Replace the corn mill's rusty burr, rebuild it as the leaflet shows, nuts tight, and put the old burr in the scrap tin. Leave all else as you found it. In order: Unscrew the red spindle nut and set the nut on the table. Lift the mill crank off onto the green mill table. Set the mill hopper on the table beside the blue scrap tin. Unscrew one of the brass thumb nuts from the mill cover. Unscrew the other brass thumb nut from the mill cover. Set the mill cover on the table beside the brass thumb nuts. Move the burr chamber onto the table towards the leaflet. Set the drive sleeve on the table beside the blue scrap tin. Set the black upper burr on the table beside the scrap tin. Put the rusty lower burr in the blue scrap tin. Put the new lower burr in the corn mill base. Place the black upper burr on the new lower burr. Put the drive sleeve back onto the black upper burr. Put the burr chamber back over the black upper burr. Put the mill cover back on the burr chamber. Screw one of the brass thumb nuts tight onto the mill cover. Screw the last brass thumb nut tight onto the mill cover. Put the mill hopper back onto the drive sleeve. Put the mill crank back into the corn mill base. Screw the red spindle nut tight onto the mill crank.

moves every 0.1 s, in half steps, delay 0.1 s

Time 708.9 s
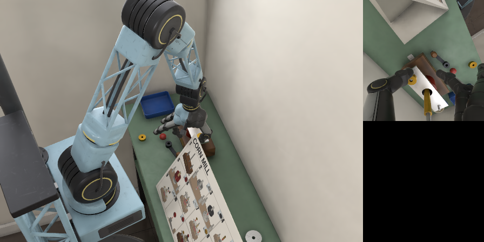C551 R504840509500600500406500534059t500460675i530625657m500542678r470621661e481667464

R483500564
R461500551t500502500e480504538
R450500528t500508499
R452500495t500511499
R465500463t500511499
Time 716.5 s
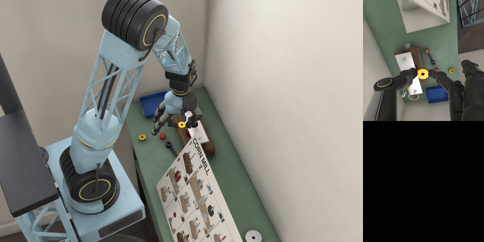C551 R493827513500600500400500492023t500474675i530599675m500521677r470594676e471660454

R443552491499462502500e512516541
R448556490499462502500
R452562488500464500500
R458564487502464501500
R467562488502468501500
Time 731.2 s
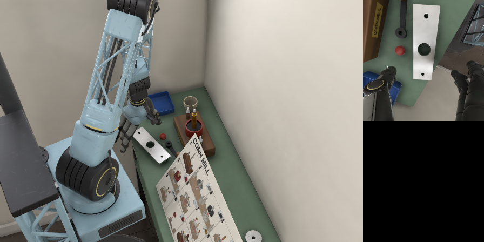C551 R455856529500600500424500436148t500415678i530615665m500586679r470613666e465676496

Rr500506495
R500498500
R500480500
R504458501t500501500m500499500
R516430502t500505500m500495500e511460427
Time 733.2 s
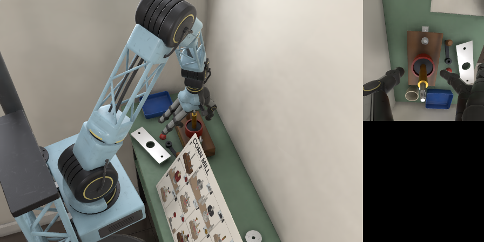C551 R506842530499600500405499467087t500441676i530625657m500551678r470620661e488674473

R498524499t500497500i500500501m500499500
R498510499t500499500
Rt500504499
hold
Rt500505500i500501499
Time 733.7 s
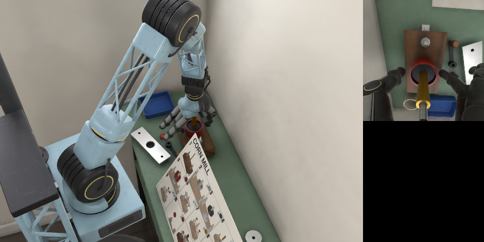C551 R506849530500600500405500468082t500444676i530623658m500549678r470620662e490677478

Rt500504500i500500499m500491499r500504496
Rt500501500i500502498m500499500r500505495
Rt500503500m500497500
Rt500505500m500497501
Rm500495500
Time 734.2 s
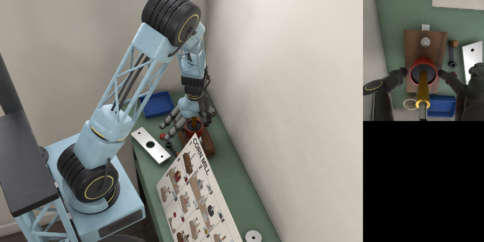C551 R506849530500600500405500468075t500448676i530621660m500546678r470619662e490677478

Rt500505500m500495500
Rt500505500m500501500
Rt500501500m500499500
Rt500507499i500500499m500487498r500504497
Rt500514498i500497503m500474495r500500499
Rt500520496i500494505m500469491r500496503
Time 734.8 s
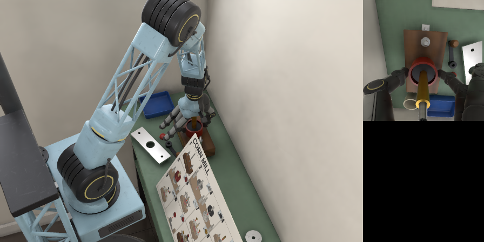C551 R506849530500600500405500468064t500453676i530620661m500541678r470620661e490677478

Ri500493505m500471492r500492506
Rt500522496i500492506m500470492r500492506
Ri500492505r500492505
Ri500492505r500492505
Ri500494504r500492505
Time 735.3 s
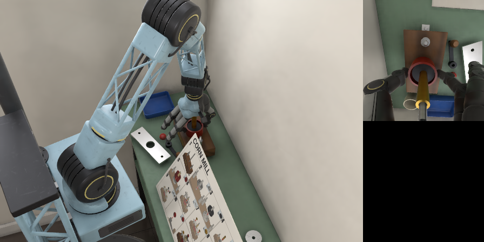C551 R506849530500600500405500468063t500454676i530611668m500540678r470611668e490677478

Ri500493504r500492505
R500488500r500492504
R500464500
R501434498i500497501m500469491r500495502
R501408498i500497501r500496502e457452444
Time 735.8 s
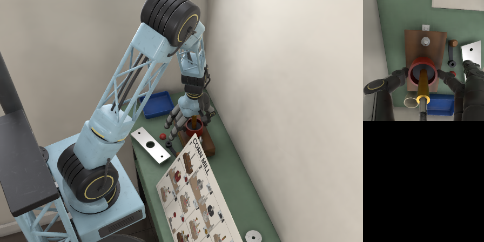C551 R506846530500600500405500468063t500454676i530601674m500540678r470599675e489676476

R500390500e445448436
R499382502i500496502e440450432
R501382498499504502500
R504382495499510502500
R508388489499518502500
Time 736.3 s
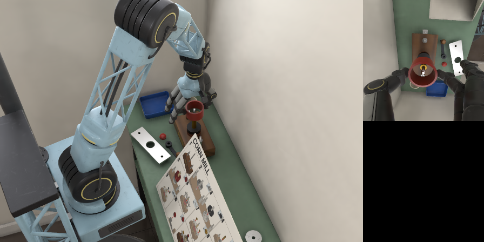C551 R506819530500600500405501469063t500454676i530596676m500540678r470595676e475663460

R520404470499528502500
R535434449499534502500
R548478431500538500500
R552516424500540500500
R551540426499540502500
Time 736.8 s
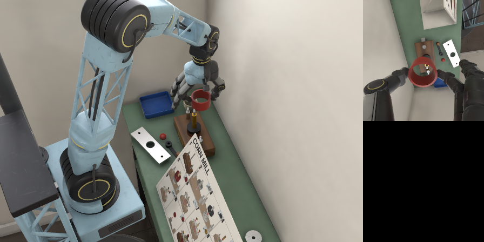C551 R514800518500600500400500496063t500454676i530595677m500540678r470595676e462656447

R546550430499540502500
R543556434500540500500
R540560435498540499500
R541564436498540499500
R541572436498540499500
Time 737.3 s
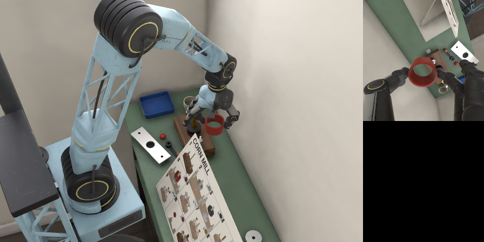C551 R524812502499600500404499529063t500454676i530595677m500540678r470595676e469658446

R543578434501540498500
R543582435501536498500
R541586433498528499500
R537590438498518499500
R534596446
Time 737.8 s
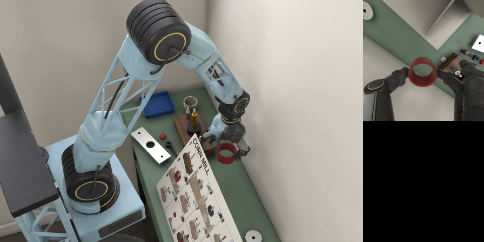C551 R536835484499600500420500559063t500454676i530595677m500540678r470595676e490668449

R527598456
R516596475
R504582491
R499560502
R499536502
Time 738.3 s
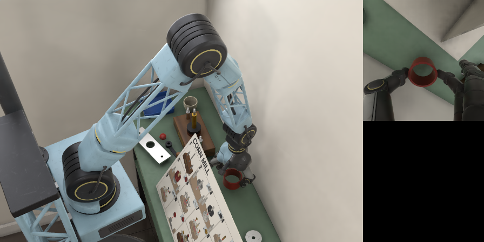C551 R541857476499600500421499561063t500454676i530595677m500540678r470595676e506680453

R500516503
R500504500
hold
hold
R500500500
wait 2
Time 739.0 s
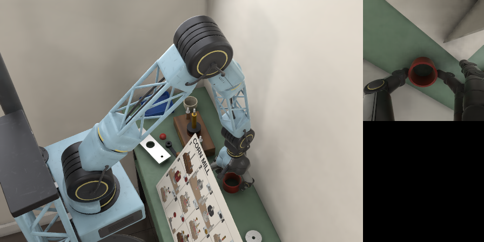C551 R541861476500600500421500561062t500454675i530595677m500540678r470595676e509683456

hold
R500500500
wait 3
Rt500517497m500475494
Rt500506499m500490498
Rt500499500m500500501
Rm500501500
Rt500499500
hold
Rt500498500m500502500
Rt500494500i500508496m500508500r500509496
Rt500492500i500517491m500509500r500517491
Rt500495500i500517490m500505500r500521487
R500496500t500499500i500515490r500518487
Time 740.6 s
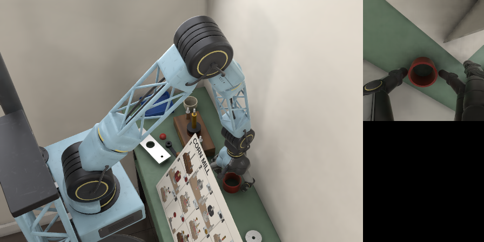C551 R541861476500600500421500561081t500446676i530609669m500550678r470610668e509683456

R500478500i500512491r500512491
R500452500t500502500i500511491r500508493
R496422505
R492400514i500504496r500502498
R485392531r500503497
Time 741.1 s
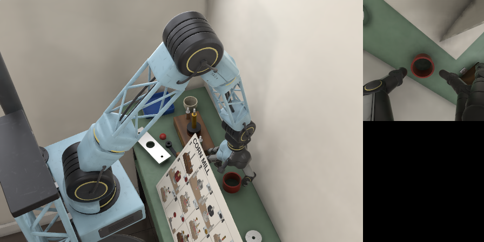C551 R540847478501600500421500561080t500447676i530623658m500550678r470620661e499673450

R478394544t500502500m500499500r500505495
R471402558499492502500t500505500i500501499m500495500
R465410566499482502500t500508500m500492500
R458418571500472503500t500510500m500489500
R458426575502464501500t500512500m500489500
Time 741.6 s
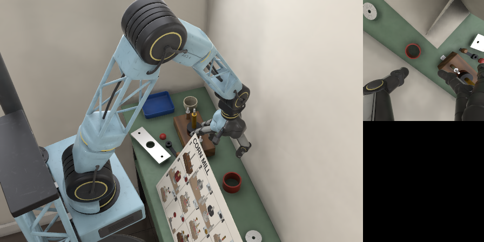C551 R533824490501600500416501554069t500452676i530624657m500545678r470620661e482663447

R455436576500460500500t500512500m500488500r500505495
R453446575499460502500t500512500m500488500
R452454574499460502500t500508500m500498500
R453462572502460501500t500504499i500499502m500494498r500504496
R449474574502460501500t500501500i500501500m500499500r500505495
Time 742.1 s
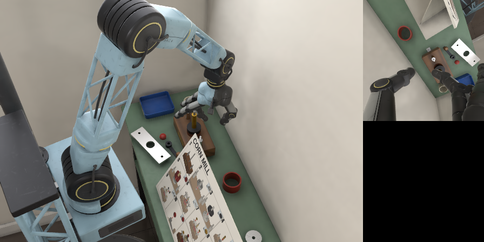C551 R521808511501600500402501518040t500468676i530625657m500531678r470619662e468658447

R446488575500460503500t500503500m500496500
R448516571500460500500i500499501m500497500
R451544564500460500500t500508498i500496504m500488497r500503498e529520546
R460576548502460501500t500501500i500501499m500499500r500506495
R475598531502464501500t500502500i500501499m500498500
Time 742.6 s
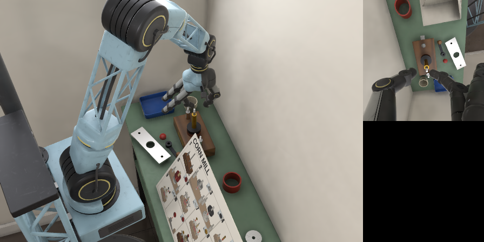C551 R508815528500600499402500482026t500473675i530623659m500522676r470621660e474662457

R487604515502474501500t500499501i500502498m500504502
R494598505503482500500
R499574502
R500550497
R500526497500500500500
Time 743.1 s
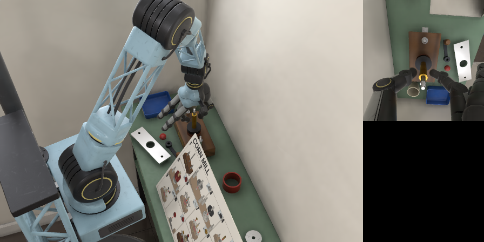C551 R506837530500600500405500468030t500472676i530624657m500525678r470624657e487671468

hold
hold
R501498498t500501500m500498500
Rt500504500m500495500
Rm500495500
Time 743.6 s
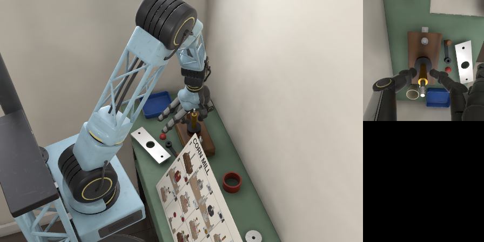C551 R506838530500600500405500468029t500472676i530624657m500525678r470624657e487672469

Rt500504500m500495500
Rt500504500m500495500
Rt500504500m500495500
Rt500504500m500495500
Rt500501500m500499499
